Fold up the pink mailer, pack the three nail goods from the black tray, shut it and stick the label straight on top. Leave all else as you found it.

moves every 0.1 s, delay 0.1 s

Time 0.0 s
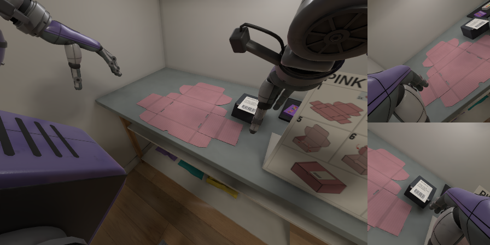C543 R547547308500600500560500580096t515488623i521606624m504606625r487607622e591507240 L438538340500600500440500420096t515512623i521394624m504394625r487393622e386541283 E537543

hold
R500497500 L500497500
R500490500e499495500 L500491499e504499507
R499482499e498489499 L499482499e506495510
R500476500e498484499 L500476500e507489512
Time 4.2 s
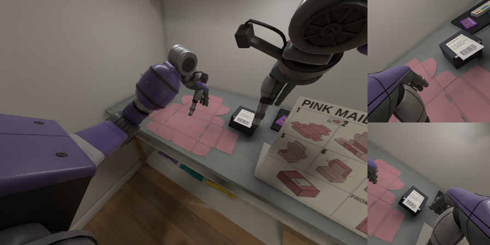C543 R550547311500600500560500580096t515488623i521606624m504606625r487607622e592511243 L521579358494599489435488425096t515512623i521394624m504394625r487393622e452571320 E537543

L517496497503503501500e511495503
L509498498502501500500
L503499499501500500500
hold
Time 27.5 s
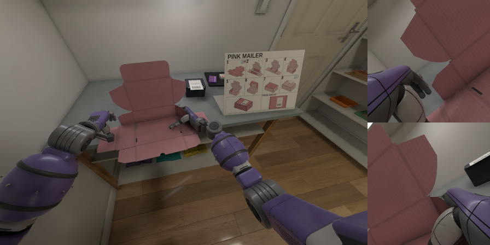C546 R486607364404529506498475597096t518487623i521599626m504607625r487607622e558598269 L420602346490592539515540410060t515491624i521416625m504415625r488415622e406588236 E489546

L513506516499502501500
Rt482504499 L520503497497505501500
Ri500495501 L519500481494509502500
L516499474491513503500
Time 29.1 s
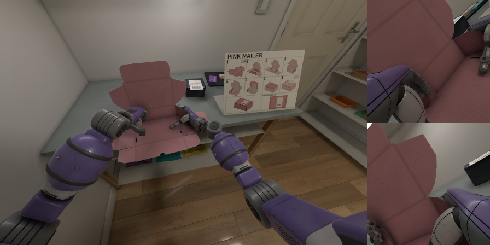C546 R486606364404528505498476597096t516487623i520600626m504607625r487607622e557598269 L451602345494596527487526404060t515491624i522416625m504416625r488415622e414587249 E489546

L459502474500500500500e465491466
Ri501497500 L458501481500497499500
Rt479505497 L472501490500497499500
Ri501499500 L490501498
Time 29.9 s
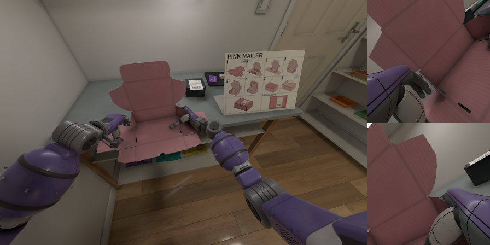C546 R486606364404528505498476597096t516487623i521600626m504607625r487607622e557598269 L436603337493596527489527404060t515491624i522416625m504416625r488415622e402584237 E489546

Rt479505497i501497500
Rt480505498i501501500 L500502502
Ri501503499
Ri501504499
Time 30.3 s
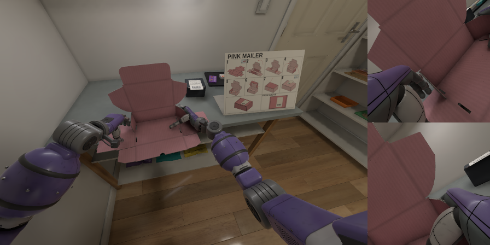C546 R486606364404528505498475597096t516488623i521599626m504607625r487607622e557598269 L436603337493596527489526404060t515491624i522416625m504416625r488415622e402584237 E489546

Rt481505498i501504498
Rt481504498i501505498
Ri501504498 L499500500t500501500i499499500m500499500r500499500
Rt482504498i501505498 L494495491501500500500t500507500i499493500m500493500r500493500
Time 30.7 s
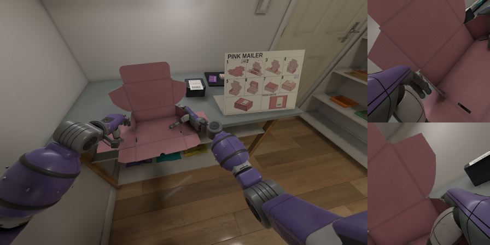C546 R486606364404528505498476597096t516488623i521602625m504607625r487607622e557598269 L436603337493596527489527404060t515491624i521416625m504416625r488415622e402584237 E489546

L487489477502500499500t500512500i500488500m500488500r500488500
Ri500505498 L491490472507500498500t500516500i500484500m500484500r500487500
Ri500505498 L500496473513501497500t500516499i500488500m500484500r500484500
Rt483503498 L507501476516502496500
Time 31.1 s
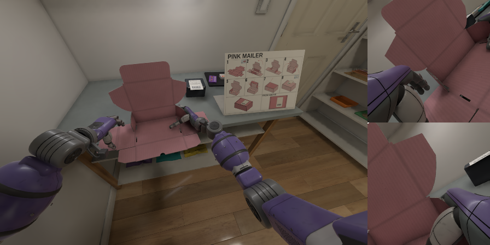C546 R486606364404528505498476597096t516488623i521605624m504607625r487607622e557598269 L433599327496592538490537408094t515508624i521398625m504399625r488400622e397583223 E489546

Ri501504498 L509502478517502495500i500496499
Rt484502498 L510502478517502495500i500497499
L510503478517502496500
L510503478518502496500
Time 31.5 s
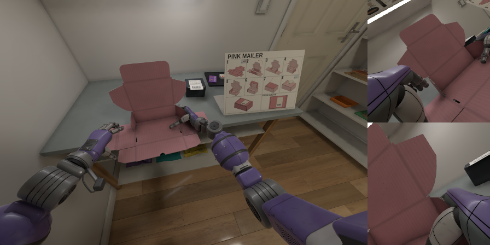C546 R486606364404528505498476597096t517488623i521606624m504607625r487607622e557598269 L437599317504580560490560420096t515512623i521395624m504394625r488393622e402587202 E489546

Rt485502499 L509504479517502496500
L507509484514501497500
Rt487501499 L505517490510501497500
L502523500506501498500
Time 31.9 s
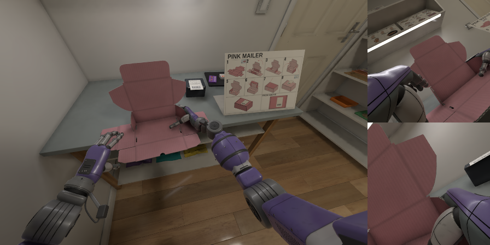C546 R486606364404529505498475597096t517488623i521606624m504607625r487607622e557598269 L441601311509566575492575435096t515512623i521394624m504394625r488393622e415592188 E489546

L500525507
Rt486501499 L498518514
Rt485501499 L497508518
L497491515
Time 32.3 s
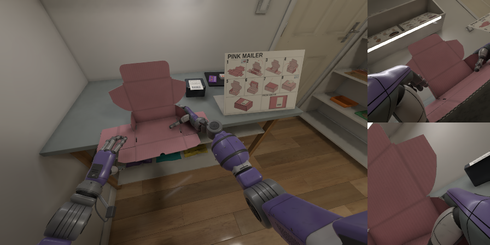C546 R486607364404529505498475597096t517488623i521606624m504607625r487607622e558598269 L440608316510564576492577437096t515512623i521394624m504394625r488393622e418596191 E489546

L497473508
Rt484501498 L501465504
L507464506
Rt483501498 L516468508
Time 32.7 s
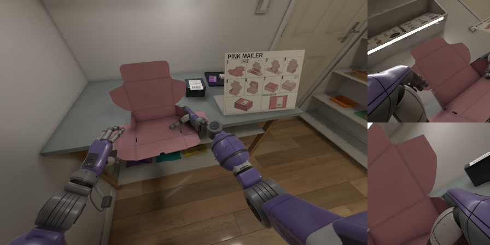C546 R486607364404529505497475597096t517488623i521606624m504607625r487607622e558598269 L441595318510564576492577436096t515514622i521394624m504394625r488393622e412594196 E489546

L523473509t500498501
L530481510
L534490511t500497501e520515522
L535501511e527516519
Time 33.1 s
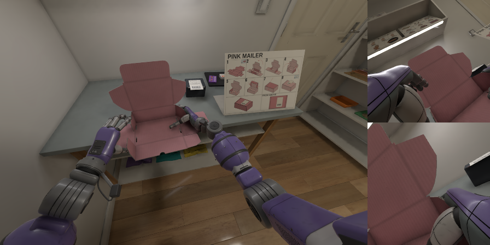C546 R486607364404529505498475597096t517488623i521606624m504607625r487607622e557598269 L453587322510564576492577436096t514513623i521394624m504394625r488393622e417598205 E489546

Ri500502499 L534511511t501497501e532516512
L529519509500500500500t502498500e532514505
L521522506
L511517504
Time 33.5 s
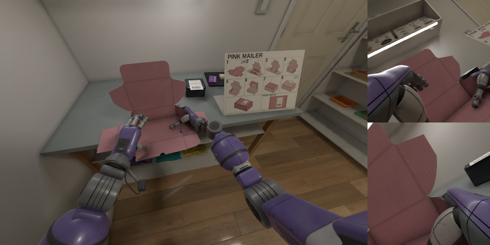C546 R486607364404529505498475597096t517488623i521606624m504607625r487607622e557598269 L465594325509564576492577436096t514510623i521394624m504394625r488393622e429604208 E489546

Lt502501500
L490492498
L476476494t502500500
L463476491
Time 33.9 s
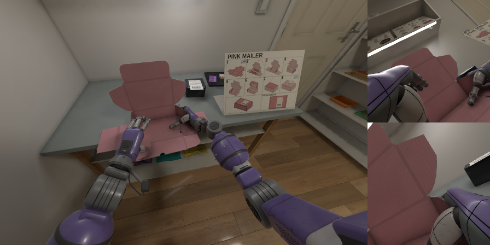C546 R486607364404529505498475597096t517488623i521606624m504607625r487607622e557598269 L461591324510564576492577436096t516510623i521394624m504394625r488393622e425602208 E489546

L455486489t500501500
L466495491t499502500
L486499497t498502500
Lt499501500
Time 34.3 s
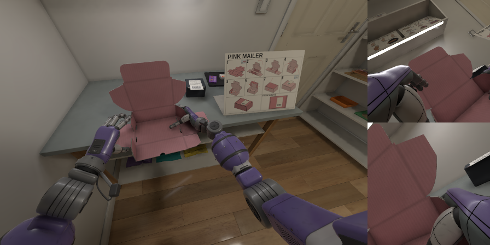C546 R486607364404529505497475597096t517488623i521606624m504607625r487607622e557598269 L448587321510564576492577436096t516512623i521394624m504394625r488393622e413596203 E489546

Ri501502499
hold
hold
hold
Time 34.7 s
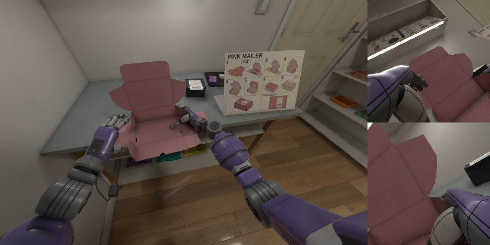C546 R486607364404529505498475597096t517488623i521606624m504607625r487607622e557598269 L448587321510564576492577436096t515512623i521394624m504394625r488393622e413596203 E489546

L507506483
Ri501503498 L516513468
L527522476
Rt482501498 L534529496
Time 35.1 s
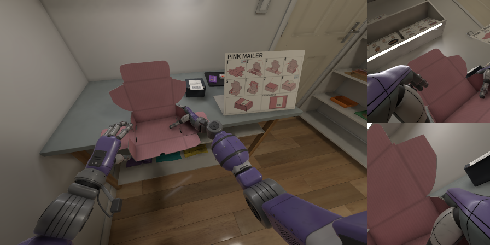C546 R486607364404529505497475597096t517488623i521606624m504607625r487607622e557598270 L455592312510564576492577437096t515512623i521394624m504394625r488393622e421598192 E489546

Ri500504498 L538534507
L540536510
L534531514
Ri501504498 L526525518
